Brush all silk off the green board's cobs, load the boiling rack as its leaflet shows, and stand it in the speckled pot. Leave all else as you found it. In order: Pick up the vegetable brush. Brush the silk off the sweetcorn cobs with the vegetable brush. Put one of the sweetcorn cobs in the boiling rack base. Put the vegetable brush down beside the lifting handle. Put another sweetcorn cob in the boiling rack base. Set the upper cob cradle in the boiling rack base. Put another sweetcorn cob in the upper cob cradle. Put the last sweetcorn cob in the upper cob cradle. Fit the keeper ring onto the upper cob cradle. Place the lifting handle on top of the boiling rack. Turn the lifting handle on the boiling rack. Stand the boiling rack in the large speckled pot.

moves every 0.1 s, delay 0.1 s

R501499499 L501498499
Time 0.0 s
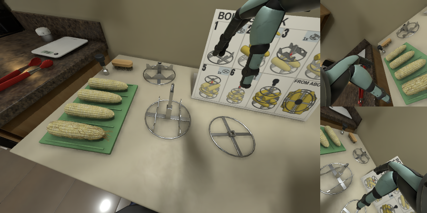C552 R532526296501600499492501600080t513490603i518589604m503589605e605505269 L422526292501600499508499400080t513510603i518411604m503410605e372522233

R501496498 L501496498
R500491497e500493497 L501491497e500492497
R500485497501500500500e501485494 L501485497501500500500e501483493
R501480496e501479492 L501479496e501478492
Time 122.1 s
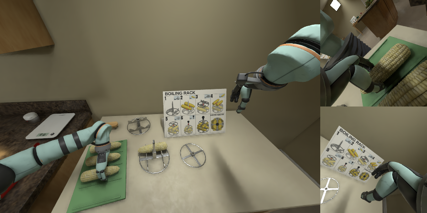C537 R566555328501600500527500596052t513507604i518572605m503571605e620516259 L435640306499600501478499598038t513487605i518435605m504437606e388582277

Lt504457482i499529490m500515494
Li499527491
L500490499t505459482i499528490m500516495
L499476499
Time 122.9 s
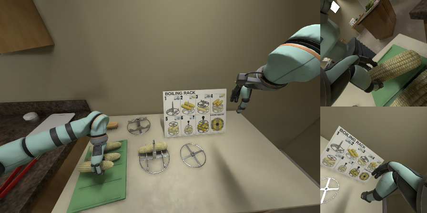C537 R567555328501600500527500596052t513507604i518572605m503571605e620516259 L436624307499600502484498599029t510483604i529443605m504439605e386574279

L516470501499528502500t510459481i488522491m500517493
L518473502499531503500
L519474502499532503500t512460481i496526489
L519474501500532503500
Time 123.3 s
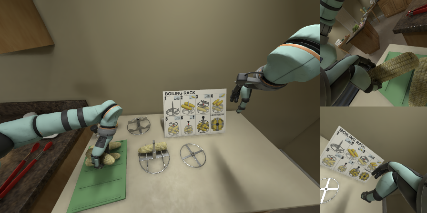C537 R566555328501600499527500596052t513507604i518572605m503571605e620516259 L442611308497600501527500596029t509482604i522440605m504439605e393559289

L518474501500532502500
L517474501499532502500t508460481m500514495
L517474501499532503500
L517475501500532502500t502460481i503526490m500511497
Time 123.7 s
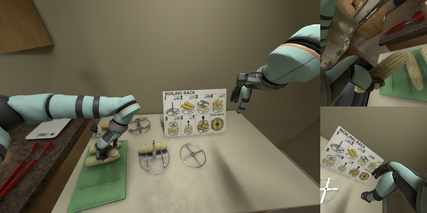C537 R566555327501600500527500596052t513507604i518572605m503571605e620516259 L450600310494600503570502571028t518482604i513440605m503443604e407541296

L517478501500532502500
L518484501500532502500t498461481i504527490m501510497
L520489501500532502500
L521494502500532502500t497461482
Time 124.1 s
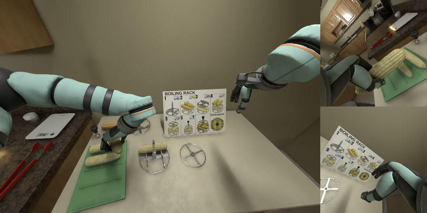C537 R566555328501600499527500596052t513507604i518572605m503571605e620516259 L459592311493600505596506528027t520481604i512440605m502443604e419526297

L521497502500532502500t496461482
L521498501499532502500
L521498501499533502500
L520498502500533502500t498461481i504528489e512494498
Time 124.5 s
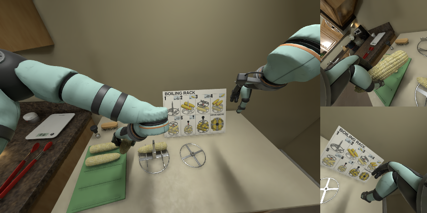C537 R566555328501600499527500596052t513507604i518572605m503571605e620516259 L469592313492599508597509478028t516481604i513439605m502442604e430519297

L520497502500532502500
L521497502500532501500
L521498502500532501500t507464483i492525490m501512495
L521500502500532501500t516468484i487527490m501512496
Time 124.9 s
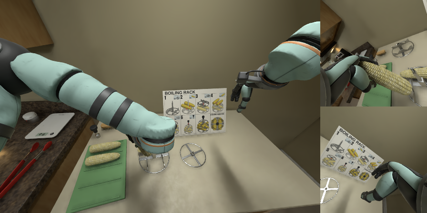C537 R566554327501600499526500596052t513507604i518572605m503571605e620516259 L478591314493599510578512438013t501471600i530443604m503448603e435515295

L519506501500531501500
L514516501499529501500t517472486i488529488e494513507
L509521500499525501500t509484491i499513494m500513495
L505519500500518500500m499515494
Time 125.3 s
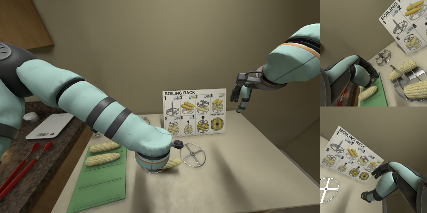C537 R566555328501600500527500596052t513507604i518572605m503571605e620516260 L487597316495599512535513407000t509453595i517465597m505449604e435518297

R499498499 L496493499500494499500t503515510i501487509m499502501
Lt503514510i501489508m499504501
Lt503512508i501492506m501505500
Lt503506505i500499502m501506500
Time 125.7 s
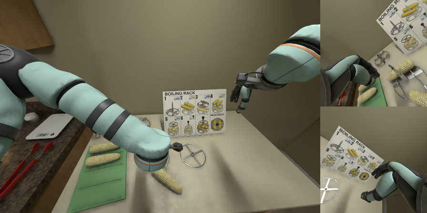C537 R566555328501600500527500596052t513507604i518572605m503571605e620516259 L487596316496599512536513407000t509458601i517459604m503452606e434518297

L499499499t504502501i500501500m500503498
Lt505484493i499513494m501508496
L499500498500497500500t506481490i498514493m501509495
L503504496500490500500t504498498i500499499m500497499
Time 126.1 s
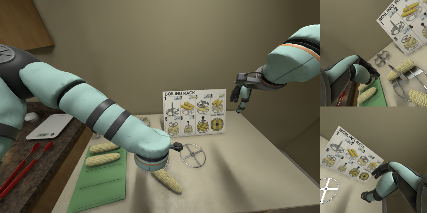C537 R566555328501600500527500596052t513507604i518572605m503571605e620516259 L487597316496599512537513408000t509459602i516460604m503454606e435518297

L507508494500482499500t504524503i502477503m500483500
L509511492500475498500t503538503i501469502m500472499
L511512491500471497500t503537503i501468501m500476500
L511512491500469497500i500480499m500484499e527523506
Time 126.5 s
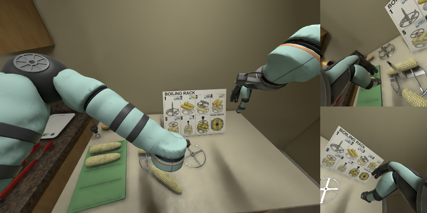C537 R566555328501600500527500596052t513507604i518572605m503571605e620516259 L491601313494599510563511424031t512481605i518439606m504435606e444522299

L511512490500469497500e525525505
L511512491500469498500t500504500e522524504
L511512491500470498500m500499500
L511513490500470497500
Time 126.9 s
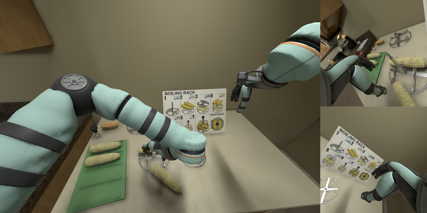C537 R566555328501600500527500596052t513507604i518572605m503571605e619516259 L496607309493600507592509462059t513497604i518425605m504424605e455532301

L511513490500469497500
L511512491500469497500
L511513491500469497500
L511513491500470497500e502533502
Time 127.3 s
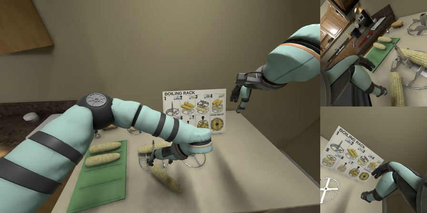C537 R566555328501600500527500596052t513507604i518572605m503571605e619516259 L501613305495600504599505510060t512497605i518425605m504424605e460543302

L510513491500470497500e500531501
L510514491500469497500e498529500
L510514490500470497500
L509513491500472497500
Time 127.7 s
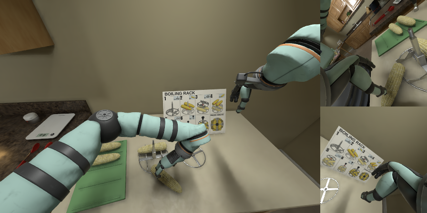C537 R566555328501600500527500596052t513507604i518572605m503571605e619515259 L506620301497600502584501555060t512497605i518425605m504424605e461557302

L508510493500476498500
L506507495500482498500
L504504496501488498500
L502501497501494499500
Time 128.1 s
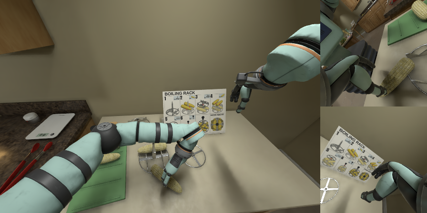C537 R566555328501600500527500596052t513507604i518572605m503571605e619516259 L510624299499600501563500578060t512497605i518425605m504424605e458569302

hold
hold
L499499499
hold
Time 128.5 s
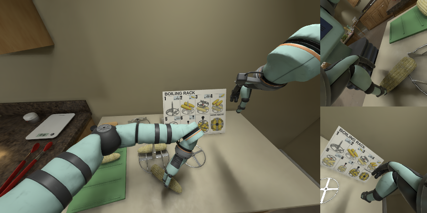C537 R566555328501600500527500596052t513507604i518572605m503571605e619516259 L510625298500600502558499581060t512497605i518425605m504424605e458571301

hold
L498498499
hold
hold
L499512500500499500500i500501500m500501500
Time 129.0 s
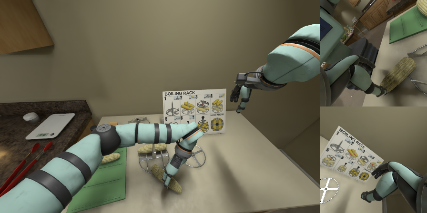C537 R566555328501600500527500596052t513507604i518572605m503571605e619516259 L510625298500600502558499581060t512497605i518425605m504424605e457571301

L499525501500498500500t500497500i500502500
L499528500500498499500t501483499i500512500m500506500
L500526499500499499500t500498500i500501500m500501500
L499523499t501485498i500511499m500507499
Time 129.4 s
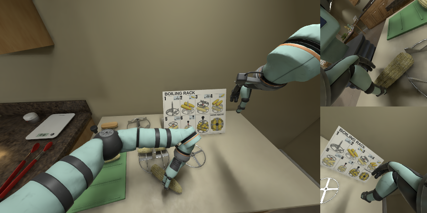C537 R566555328501600500527500596052t513507604i518572605m503571605e619516259 L510634299500600501557499582054t513493605i518428605m504426605e458576300

L499519498t500506500i500496500m500499500
L499510498
L499502499t499509500i500493500
Lt500505500i500497500m500499500
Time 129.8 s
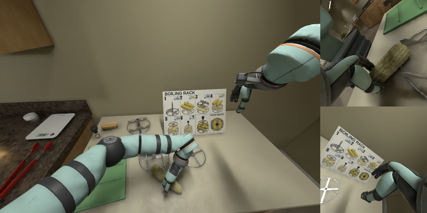C537 R566555328501600500527500596052t513507604i518572605m503571605e619516259 L510643299500600501556499583048t513490605i518430605m504428605e459581298

Lt500502500
hold
hold
Lt500495500i500505500m500505500
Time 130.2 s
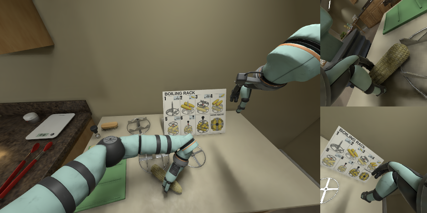C537 R566555328501600500527500596052t513507604i518572605m503571605e619516259 L510643299500600501556499583054t513494605i518427605m504427605e460581298

hold
Lt500495500m500505500
L499499499t500495500i500505500m500505500
Lt500496500i500505500m500505500
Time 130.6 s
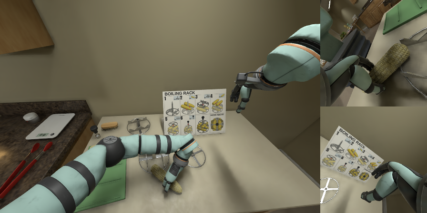C537 R566555328501600500527500596052t513507604i518572605m503571605e619516259 L510643299500600501556499583045t513490605i518432605m504432605e459581298

Lt500496500i500505500m500505500
Lt500496500i500502500m500505500
Lt500493499i500505499m500502499
Lt502476494i499516496m500507498
Lt504462486i499525492m500512496
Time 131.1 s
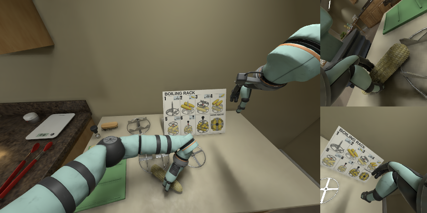C537 R566555328501600500527500596052t513507604i518572605m503571605e619516259 L510643299500600501556499583038t513486605i518436605m504436605e460581298

Lt504459483i499528491m500514496
Lt504459482i500529490m500516495
Li500529490m501516495
hold
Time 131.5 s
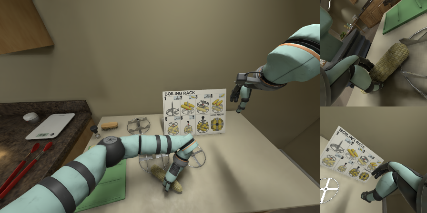C537 R566555328501600500527500596052t513507604i518572605m503571605e619516259 L510643299500600501556499583033t513483604i521438605m503438605e460581298

L499490499
L500477499t507459481
L500464499500501500500
L499453499500504501500
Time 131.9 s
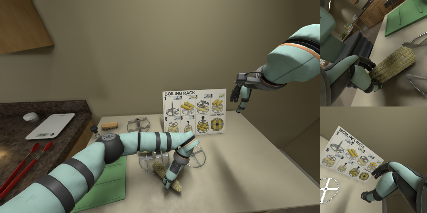C537 R566555328501600500527500596052t513507604i518572605m503571605e619516259 L510637299501600501557499582032t510483604i522439605m505437605e459578299

L499449499500511501500t510460482
L499450499500520502500
L498454499500527503500e516449500
L496458500500531503500e515449496
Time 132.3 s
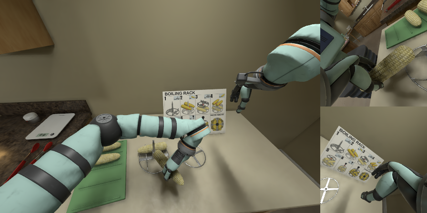C537 R566555328501600499527500596052t513507604i518572605m503571605e620516259 L510615299499600502574499567032t513483604i522439605m505438605e460560302

L494465502501532503500
L491475505501532503500
L488484506500532503500t507459481i495528489
L486492507500532502500
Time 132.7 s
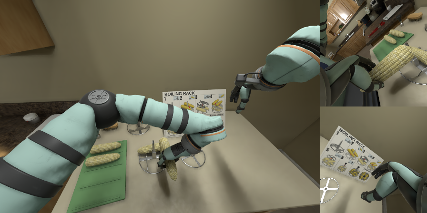C537 R566555328501600500527500596052t513507604i518572605m503571605e619516260 L507603302496600504597503524032t514483604i522439605m505438605e465540300

L486496508501532502500
L486498508501532503500e492485498
R499498498 L485498508501532503500
L485497508501531502500
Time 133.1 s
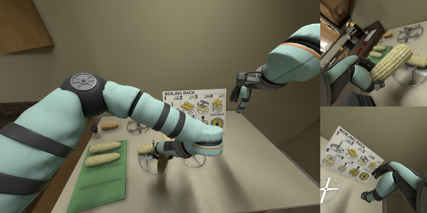C537 R566554327501600499526500596052t513507604i518572605m503571605e619515259 L502601306495600506596506474032t516484604i522439605m505439605e462529298

L485497509501531502500
L485499508501532502500
L485498508501532502500
L485498509501532503500e472491500
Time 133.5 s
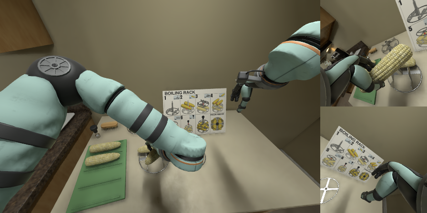C537 R566554327501600500526500596052t513507604i518572605m503571605e619516259 L496601310496599509572510431032t516484604i522439605m505439605e454522298

L485498508501530503500
L485498508501528502500
L488498506500524501500
L491498504500518501500
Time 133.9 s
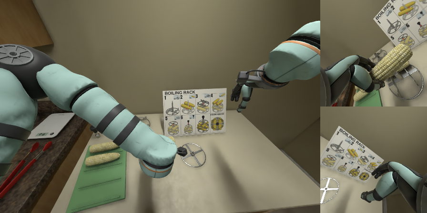C537 R566554327501600500526500596052t513507604i518572605m503571605e620516259 L490601314497599512533513406032t516484604i522439605m505439605e441518297

L494498502500511501500
L497498500500504500500
hold
hold
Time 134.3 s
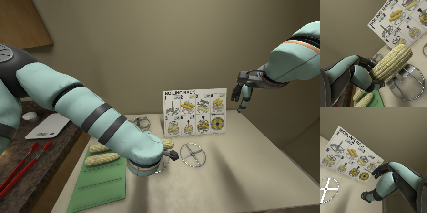C537 R567554327501600500526500596052t513507604i518572605m503571605e620516259 L489601315498599512519513403032t516484604i522439605m505439605e434517296

hold
L499513500
L500530502
L499540503e518522511
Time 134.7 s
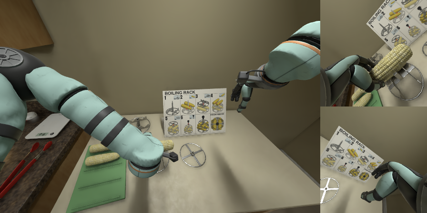C537 R566554327501600500527500596052t513507604i518572605m503571605e620516259 L489605316497599512520513403032t516483604i522439605m505439605e435519298

L497544503t504459481i495529489m500513496e524519508
L497542503e521522507
L497537504
L498528504
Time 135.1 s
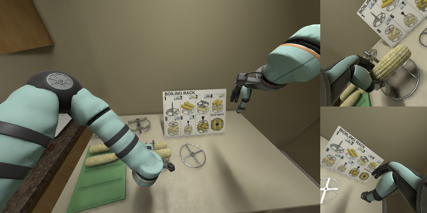C537 R566555328501600499527500596052t513507604i518572605m503571605e620515259 L488625318497599512520512403031t516483604i519439605m504440605e443530302

L499522503501500499500
L498519501
L498515499
L499507499t502459481i499528489
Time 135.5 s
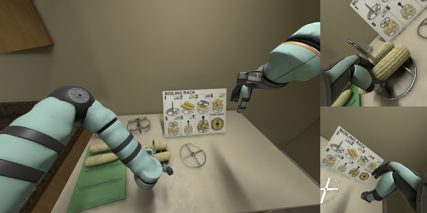C537 R566554327501600500527500596052t513507604i518572605m503571605e620516259 L488636319498599513520513403031t517483604i518439605m504440605e446539304

L499501499
hold
hold
L499499499t501468489i498522493m500510497
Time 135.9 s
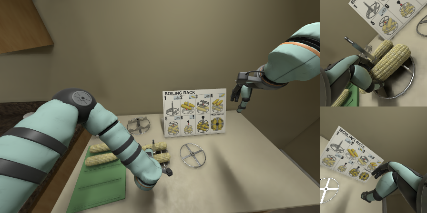C537 R566554327501600500527500596052t513507604i518572605m503571605e620516259 L488638320498599513520513403031t516483604i519439605m505440605e446541304

Lt500488498i499508499m500503499
Lt500501500i500499500m500499500
Lt501501500i500499500m500499500
Lt501501500i500498500m500498500
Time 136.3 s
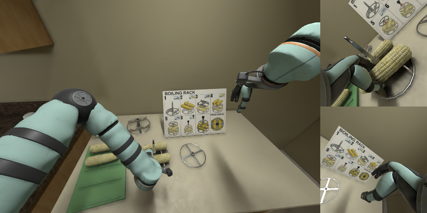C537 R566554327501600500527500596052t513507604i518572605m503571605e620516259 L488638319498599513520513403035t515485605i519438606m504438605e447541304

Lt501501500i500498500m500498500
Lt500505499i500495500m500494500
Lt499510499i500489500m500489500
Lt498510499i499491500m499491500
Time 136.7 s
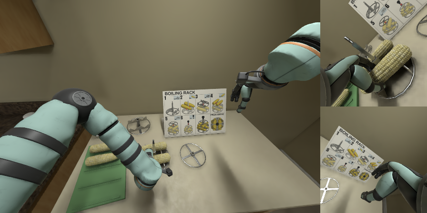C537 R566554327501600500527500596052t513507604i518572605m503571605e620516259 L488638320498599513520513403042t515489604i519434606m504434605e447541304

Lt498505500i499495500m499495500
L499496499t498500501i499501500m499500500
L499484499t499497501
L500470499
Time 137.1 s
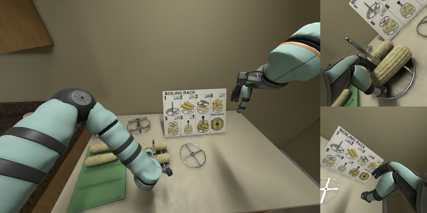C537 R566554327501600500527500596052t513507604i518572605m503571605e620516259 L488636319498599513520513403055t513495604i518428606m504428605e446541304

L500456498
L500447496
L500445495
L499448497
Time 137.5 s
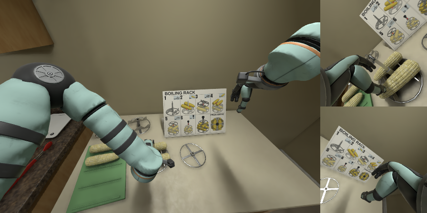C537 R566554327501600499527500596052t513507604i518572605m503571605e620516259 L488616319498599513520513403052t513493605i518429606m503428605e442526300

L495457508499499500500
L490469522498498500500
L485484536498498500500
L482495546498498499500
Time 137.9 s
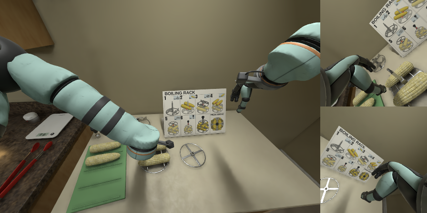C537 R566554328501600500527500596052t513507604i518572605m503571605e620516260 L485600326498599511522511403052t513493605i518429606m503428605e433513295

L480499550498497499500
L478499550498497499500
L479500549498498499500
L481503548498498499500
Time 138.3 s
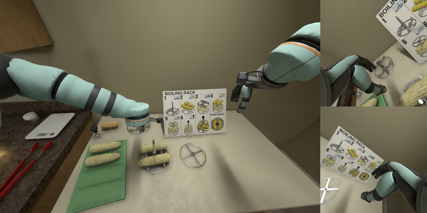C537 R566554327501600500527500596052t513507604i518572605m503571605e620516259 L477600347499600506526507404052t513493605i518429606m503428605e425518295

L482509546498497499500
L483516544499497500500
L484524543499498500500
L485529542499498499500
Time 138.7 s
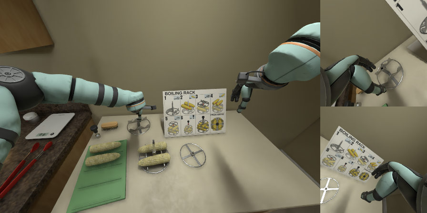C537 R567554327501600500527500596052t513507604i518572605m503571605e620516259 L470606368499600502529502404052t513493605i518429606m503428605e424527299

L486529540499498499500
L487526536500498499500
L490521527500498500500
L493514518
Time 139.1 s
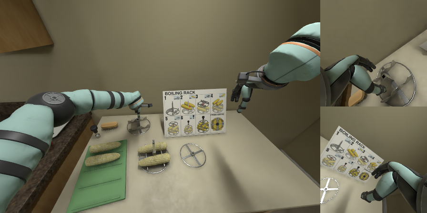C537 R567554327501600500527500596052t513507604i518572605m503571605e620516259 L464618385501600499532498405052t513493605i518429606m503428605e431544304

L496507509
hold
hold
hold
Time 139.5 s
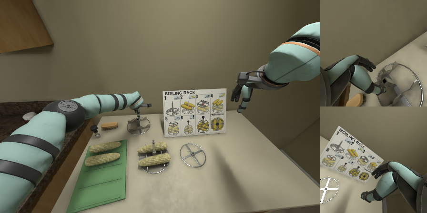C537 R566554327501600500527500596052t513507604i518572605m503571605e620516259 L462621389500600499533499406052t513493605i518429606m503428605e434551305

hold
L499499498500500499500
Li500499500
L499499499t500504500i500494500m500497500
Lt500510500i501489500m501491501
